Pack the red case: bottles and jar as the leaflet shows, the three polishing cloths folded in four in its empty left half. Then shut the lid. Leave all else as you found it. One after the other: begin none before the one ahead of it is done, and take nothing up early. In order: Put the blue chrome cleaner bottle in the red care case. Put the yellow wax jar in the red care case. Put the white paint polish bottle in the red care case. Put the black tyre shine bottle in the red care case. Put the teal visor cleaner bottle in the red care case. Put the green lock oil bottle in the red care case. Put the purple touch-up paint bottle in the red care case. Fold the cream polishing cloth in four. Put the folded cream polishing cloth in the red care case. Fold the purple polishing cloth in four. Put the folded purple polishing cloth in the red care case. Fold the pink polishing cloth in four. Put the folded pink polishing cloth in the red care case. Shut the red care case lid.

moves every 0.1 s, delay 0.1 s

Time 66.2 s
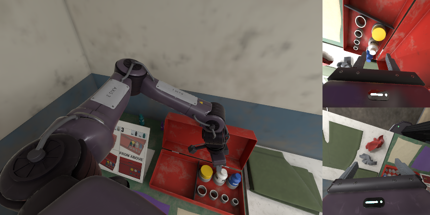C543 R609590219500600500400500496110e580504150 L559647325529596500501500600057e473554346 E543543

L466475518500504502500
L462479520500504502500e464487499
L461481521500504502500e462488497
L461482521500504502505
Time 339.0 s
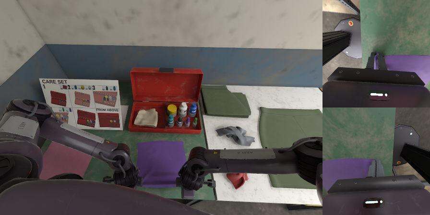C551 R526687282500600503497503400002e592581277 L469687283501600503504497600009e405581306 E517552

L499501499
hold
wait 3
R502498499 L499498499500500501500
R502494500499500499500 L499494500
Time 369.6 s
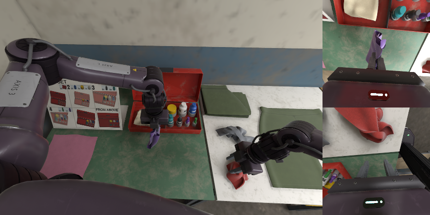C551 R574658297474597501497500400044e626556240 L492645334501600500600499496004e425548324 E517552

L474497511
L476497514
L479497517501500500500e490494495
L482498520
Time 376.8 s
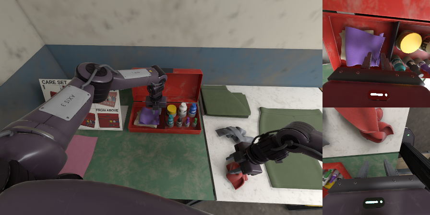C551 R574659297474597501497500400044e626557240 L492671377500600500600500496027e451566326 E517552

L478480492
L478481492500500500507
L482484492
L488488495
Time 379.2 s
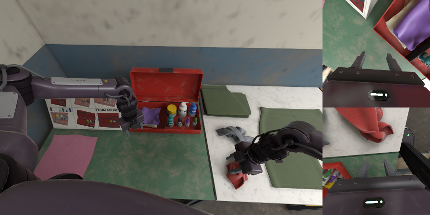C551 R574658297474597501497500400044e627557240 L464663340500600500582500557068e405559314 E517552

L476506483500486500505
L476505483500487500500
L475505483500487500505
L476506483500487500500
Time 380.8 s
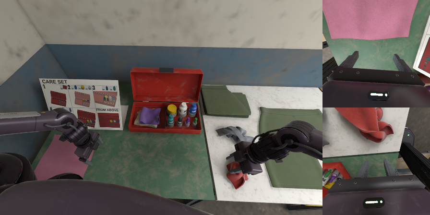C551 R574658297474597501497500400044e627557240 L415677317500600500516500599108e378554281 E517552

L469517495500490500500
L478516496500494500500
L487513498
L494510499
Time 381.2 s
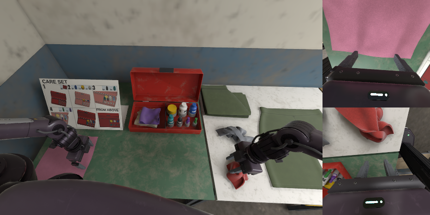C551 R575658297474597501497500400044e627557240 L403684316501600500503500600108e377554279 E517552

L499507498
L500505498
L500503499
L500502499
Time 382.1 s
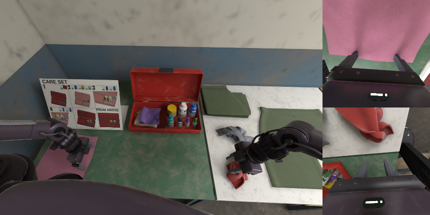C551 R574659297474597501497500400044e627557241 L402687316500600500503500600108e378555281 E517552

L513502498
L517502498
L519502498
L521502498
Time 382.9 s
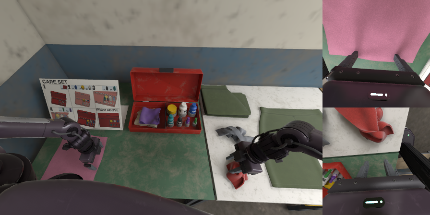C551 R574659297474597501497500400044e627557241 L417687316500600500503500600108e381558286 E517552

L530502497
L531502498
L532502498
L534502497
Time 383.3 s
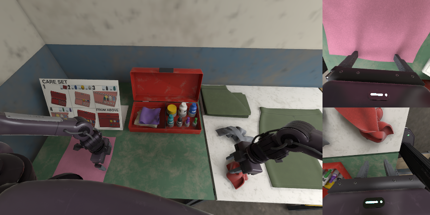C551 R574659297474597501497500400044e627557241 L428687315500600500503500600108e384561292 E517552

L535502497
L536502497e520510523
L537502498e522511523
L537502498
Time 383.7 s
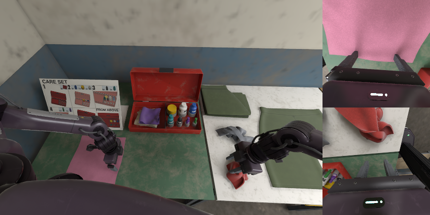C551 R574659297474597501497500400044e627557241 L443687315500600500503500600108e391565300 E517552

L537502497
L537502497
L537502498
L537502497
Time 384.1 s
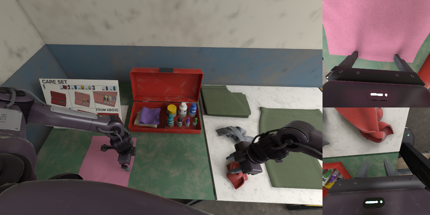C551 R574659297474597501497500400044e627557240 L460687314500600500503500600108e400570307 E517552

L538502497e532512518
L537502497
L537502498
L536502498
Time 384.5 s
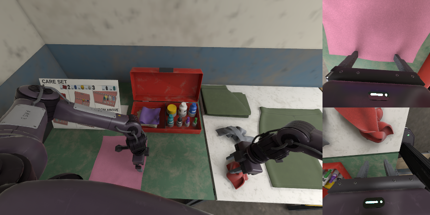C551 R574658297474597501497500400044e627557240 L476687313500600500503500600108e412575314 E517552

L535502498
L535502497
L535502497
L533502498
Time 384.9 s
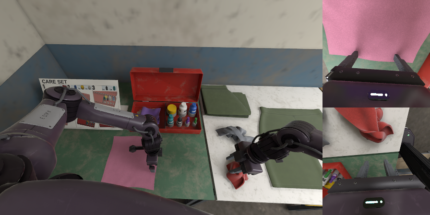C551 R574658297474597501497500400044e627557240 L492687313500600500503500600108e425580318 E517552

L532502498e533506504
L530502498
L529502498
L527502498
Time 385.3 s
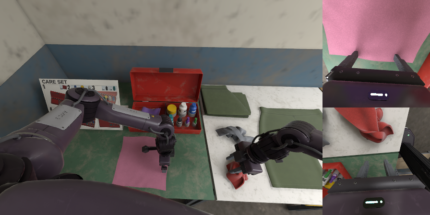C551 R574658297474597501497500400044e626557240 L505687313500600500503500600108e438583320 E517552

L526502498
L524502498
L521502498
L519502498
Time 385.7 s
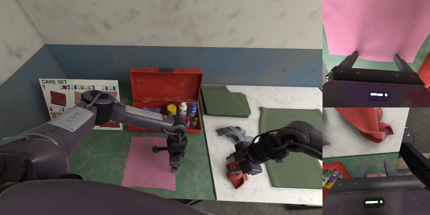C551 R574658297474597501497500400044e626557240 L516687312500600500503500600108e449585319 E517552

L518502498
L515502498
L512502498
L509502499
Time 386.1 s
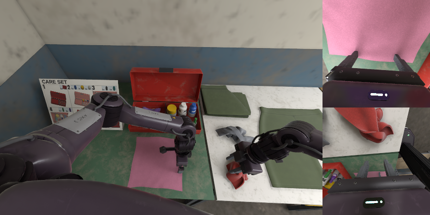C551 R574658297474597501497500400044e626557240 L524687312500600500503500600108e456586318 E517552

L506502499
L503502499
hold
hold
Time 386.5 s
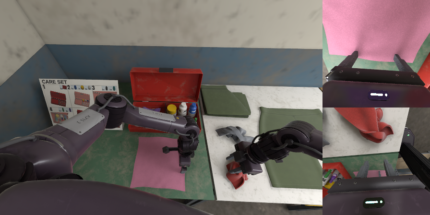C551 R574658297474597501497500400044e626557240 L526687312500600500503500600108e459586317 E517552

hold
R494501498500500499500 L496495498
R488502495500500498503 L492489496500500500495e494493505
R482503492500500497500 L485485494
R477504491500500496497 L478484490500501500487
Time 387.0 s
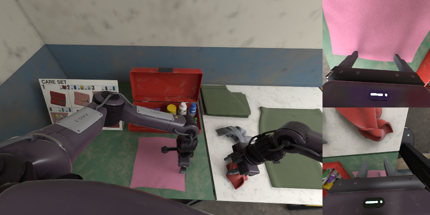C551 R571659296476597501497500400044e625557241 L524684310500600500503500600108e457585318 E517552

R475505490500500496500 L474487488
R475505490500500496496 L472491487500500500493
R476506491500500496500 L471493486
R476506491500500496500 L471493486500500501493
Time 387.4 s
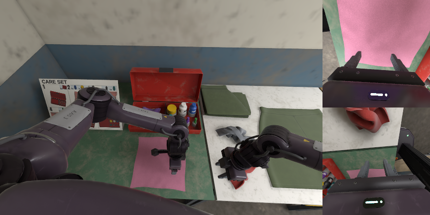C551 R561662292482598501496500400041e624560247 L513679306501600500504500600088e447583320 E517552

R476507491500500496500 L471493486
R477508491500500497500e487508521 L472493486500500500492
R477509492500500497500e486507522 L471493486
R477509493500500497497 L471493486500500500492
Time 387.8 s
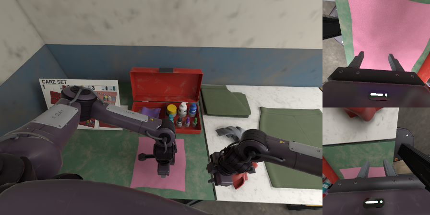C551 R551665288487599500496500400041e619564255 L501676300500600500504500600073e436581320 E517552

R477510492500500497500 L471496486
R477510492500500497507 L472499486500500500492
R477510492500500497500 L472501486
R478510492500500497500 L471503485500500500491e476494493
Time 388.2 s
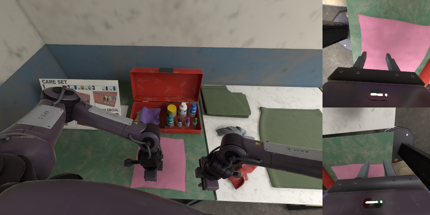C551 R541670285492600500496500400040e612569264 L489675294500600500504500600057e424580317 E517552

R478510492500500497500 L471505485e475495491
R478511492500500497500 L472505486500500500492e474495489
R477511493500500497500 L471505485
R478510493500500497500 L473505486500500500496
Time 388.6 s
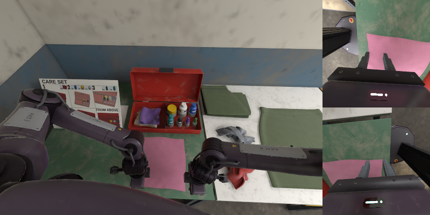C551 R532674282496600500496500400038e602575272 L477677288500600500504500600040e413578313 E517552

R483508493500500497503 L478504489
R488506495 L484502491
R495503497501500499495 L493501495
L499500498
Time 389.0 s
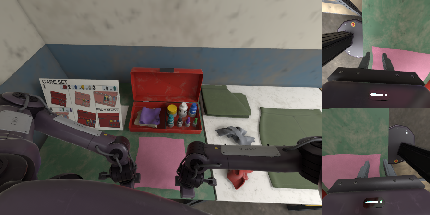C551 R525678280500600500496500400041e593580276 L467678283500600500504500600036e404575308 E517552

hold
R501499499500500500505
R500499499
hold
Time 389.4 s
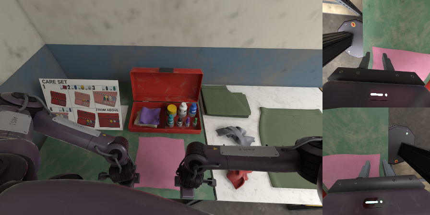C551 R524678280500600500496500400036e592580277 L467678283500600500504500600036e403575307 E517552

hold
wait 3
R501500499 L501500499
R502501499 L502500499
hold
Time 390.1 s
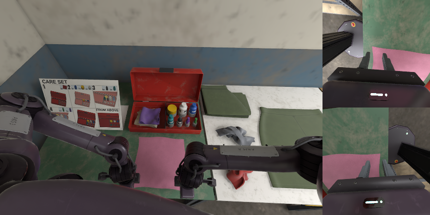C551 R524678280500600500496500400036e592580277 L467679283500600500504500600036e403575307 E517552

hold
hold
R500502499 L500503499
R501506499 L500507499
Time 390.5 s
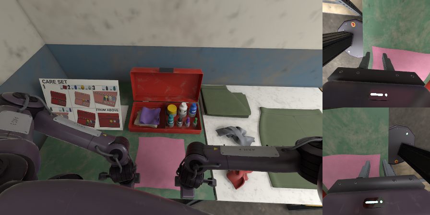C551 R525679280500600500496500400036e593581277 L468679283500600500504500600036e403575307 E517552

R501510498501500501500 L500511499501500500500
R502512498502500501500 L501512498502500500500
R502511498 L501511498
R501508498501500500500 L501508499
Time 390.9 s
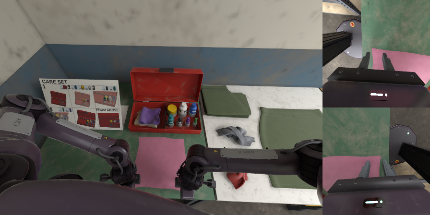C551 R525683280500600502496502400036e593582275 L468683283500600501503499600036e404578307 E517552

R501507499 L500507499501500500500
R500506499 L500506499
R500505498 L500505499
R500504498 L500504499
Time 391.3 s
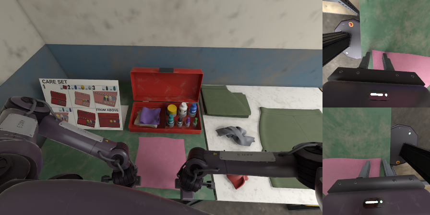C551 R525686280500600502496502400036e593584275 L468687283500600503504497600036e405579307 E517552

R500502499
hold
hold
R500501499500500500491 L501502499499500500490
hold
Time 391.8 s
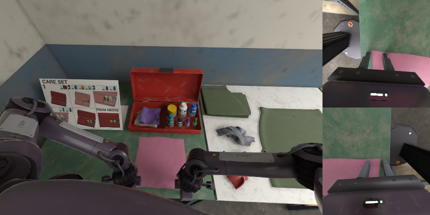C551 R525687280500600503496503400036e592585275 L467687284500600503504497600036e405580307 E517552

hold
hold
R501501499 L500502498
hold
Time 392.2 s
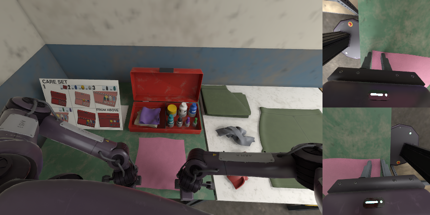C551 R525687280500600503496503400027e592585275 L468687284500600503503497600027e405580307 E517552

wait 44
R501501499500500500490 L500502498500500500490
hold
hold
hold
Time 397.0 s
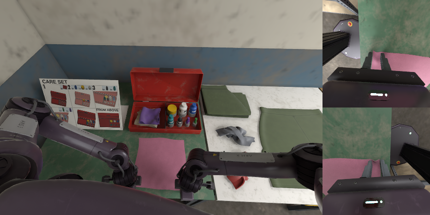C551 R525687280500600503496503400018e593584274 L468687284500600503503497600018e405580307 E517552

hold
hold
R501502498499500500492 L499502497499500501492
hold
L499502498
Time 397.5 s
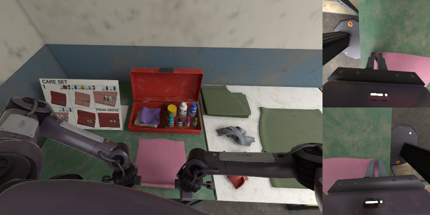C551 R525687280500600503496503400010e593584274 L468687284500600503504497600010e405580307 E517552

hold
R501502498500500500495 L499502498499500500495
R501502498500500500495 L499502498500500500495
hold
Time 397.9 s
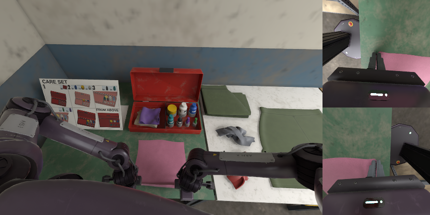C551 R525687280499600503497503400003e593584274 L468687284500600503503497600003e405580307 E517552

hold
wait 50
R502497499e498496504 L499498500499500501500
R501493500499501499500 L500494501
R501488502 L501489502499500500500
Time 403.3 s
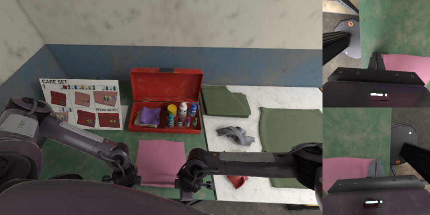C551 R525686280499600503497503400003e592584275 L468687284500600502504498600003e405579307 E517552

R501485503499500500500 L501485502
R501482504 L501482503499500501500e500490506
R502481505499500500500 L500480505
R502479508 L501478508
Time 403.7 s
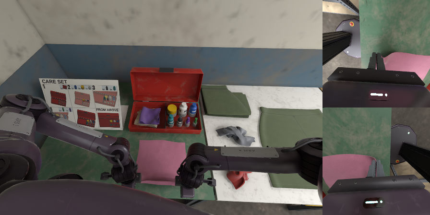C551 R525680281499600501496501400003e593580276 L468681285500600501503499600003e404576308 E517552

R502477510499500500500 L501477511499500500500
R502476515 L501477514
R502477519 L502477518
R502479522e497481509 L502479522
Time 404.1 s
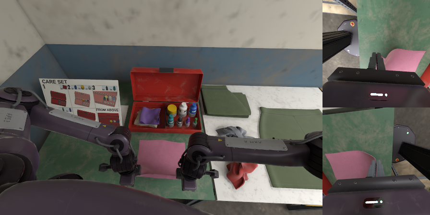C551 R526670287499600500496500400003e595575278 L469671290500600500503500600003e402571309 E517552

R502481526e493474513 L501481526
R502486529e493478511 L502485529
R502490530 L502490531
R503496531 L502497531
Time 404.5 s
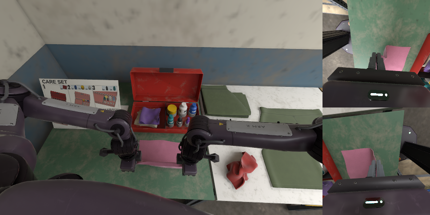C551 R526663298499600500496500400003e593566282 L469663302500600500503500600003e401566310 E517552

R503502531 L503503531
R503509529 L503509529
R503514528 L502513528e510501507
R502517525 L502517525
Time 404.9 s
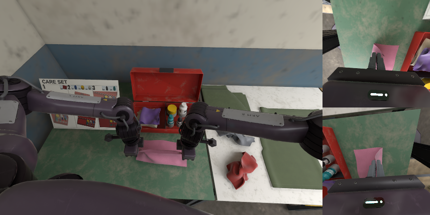C551 R527663312499600500496500400003e589565284 L470664316500600499503501600003e403565311 E517552

R502519522 L502519522
R502521517 L501520518
R502520514 L501519515
R502519512 L501519511
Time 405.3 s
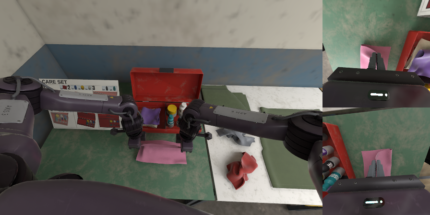C551 R528671321499600500496500400003e583569286 L471671325500600499503501600003e407567313 E517552

R502518510 L501518509
R502516507 L501516507
R501513505 L501513506
R501510504 L501509504
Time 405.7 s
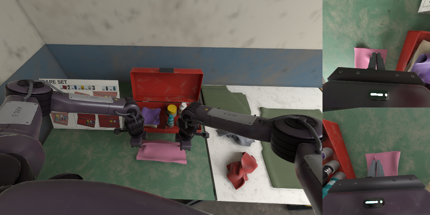C551 R528680327499600500496500400003e578573286 L471681331500600499504501600003e411571314 E517552

R501507502 L500506502
L500503501
R501500499
hold
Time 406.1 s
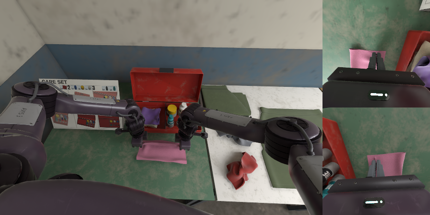C551 R528684329499600500496500400003e576575286 L471684333500600500503500600003e413572314 E517552

hold
hold
R501500496500500499509 L500500496501500500509
R501501494500499499515 L500501494501500500515
hold
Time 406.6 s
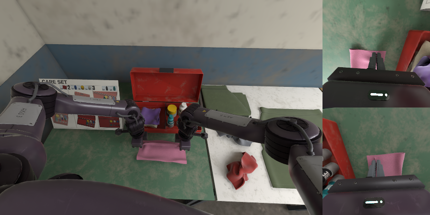C551 R528684328500600500496500400003e576575286 L471684332500600500504500600003e412573314 E517552

R501500499500500500521 L500499499500501501521
R501500501 L500499501
R500500501 L501499502500500500500
R500499503 L501499504
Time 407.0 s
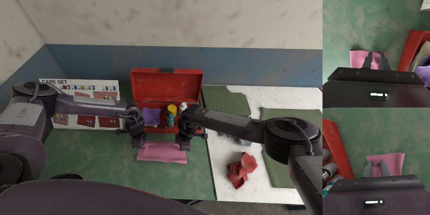C551 R528684328500600500497500400024e575575286 L471685332499600500504500600024e412573314 E517552

R500498506 L501499506
R501498510 L501498510
R501498512 L502498513
R501498511 L502498511
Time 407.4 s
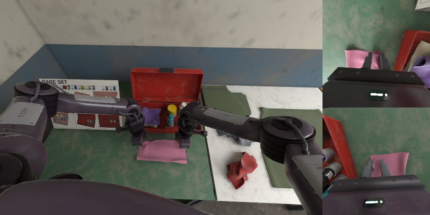C551 R528684332500600500497500400024e573575287 L471684335500600500504500600024e413573315 E517552

R501497508 L501497508e507497505
R502490504 L501490504
R503483501 L501483501
R503480499 L500480499
